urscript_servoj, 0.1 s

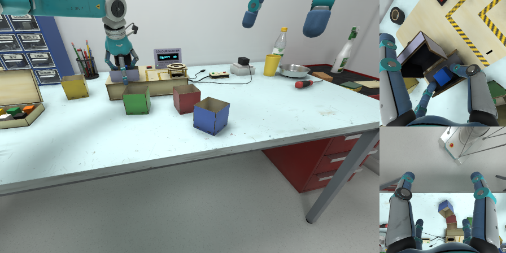R joints 90 13 -54 81 84 -108 -7, 416 43 285, 0 0 -100, 0 100 0, 126, tips 0 -73 123, 72 0 123, 0 72 123, -72 0 123. L joints 52 61 -43 55 -126 71 -36, 592 605 118, 28 33 -90, 76 -65 0, 42, tips 0 27 123, 96 0 108, 0 -28 123, -96 0 108. Torso joints 430. Camera 153 46 292, 71 43 -55, 52 -85 0
servoj([1.5744, 0.2230, -0.9397, 1.4082, 1.4660, -1.8917, -0.1139]) # right
rq_move(0) # right
set_thumb([0.000, -0.073, 0.123]) # right
set_index([0.072, 0.000, 0.123]) # right
set_middle([0.000, 0.072, 0.123]) # right
set_ring([-0.072, 0.000, 0.123]) # right
servoj([0.9116, 1.0575, -0.7569, 0.9681, -2.1925, 1.2431, -0.6200]) # left
rq_move(171) # left
set_thumb([0.000, 0.027, 0.123]) # left
set_index([0.096, 0.000, 0.108]) # left
set_middle([0.000, -0.028, 0.123]) # left
set_ring([-0.096, 0.000, 0.108]) # left
set_torso([0.430])

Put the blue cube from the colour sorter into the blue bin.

rq_move(191) # left
set_thumb([0.000, 0.021, 0.122]) # left
set_middle([0.000, -0.024, 0.123]) # left
